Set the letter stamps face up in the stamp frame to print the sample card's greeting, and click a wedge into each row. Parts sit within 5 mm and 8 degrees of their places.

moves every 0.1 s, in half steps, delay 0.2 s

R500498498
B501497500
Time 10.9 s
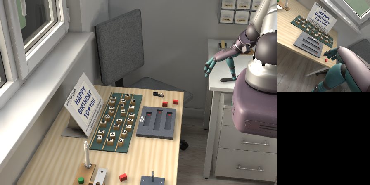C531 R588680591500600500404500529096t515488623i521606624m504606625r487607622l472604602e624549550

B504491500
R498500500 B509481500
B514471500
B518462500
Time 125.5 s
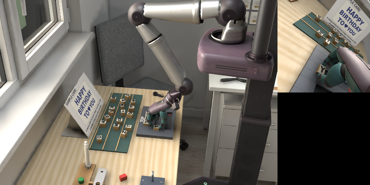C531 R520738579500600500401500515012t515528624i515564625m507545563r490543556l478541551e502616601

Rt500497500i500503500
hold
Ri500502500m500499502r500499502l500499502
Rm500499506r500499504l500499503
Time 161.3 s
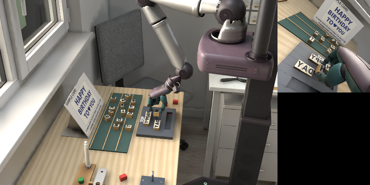C531 R522729595500600500401500515011t515530624i515566625m506545563r490542556l478542551e509606620

R502522500
hold
hold
hold
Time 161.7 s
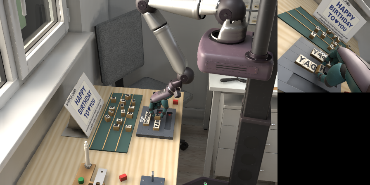C531 R522735595500600500401500515011t515530624i515566625m506545563r490542556l478542551e510611620

hold
R502502500
R502504500500502500500
R502506500
R502506500
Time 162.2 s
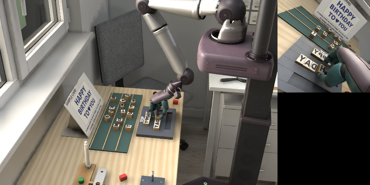C531 R522735595500600500401500515011t515530624i515566625m506545563r490542556l478542551e510611620

hold
R502504500
R502506498
R503508496
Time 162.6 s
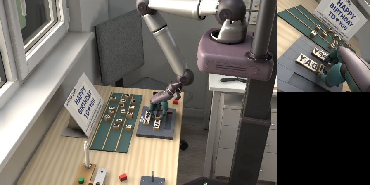C531 R522736596500600500401500516011t515530624i515566625m506545563r490542556l478542551e510612620

R501510494
R501510494
R501508494
R501506494
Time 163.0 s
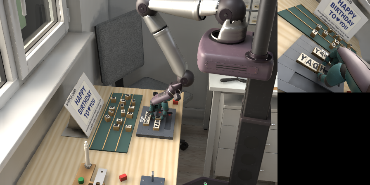C531 R522738595500600500401500516011t515530624i515566625m506545563r490542556l478542551e510614620

hold
hold
hold
R502500500t501509498i501491498r500501500
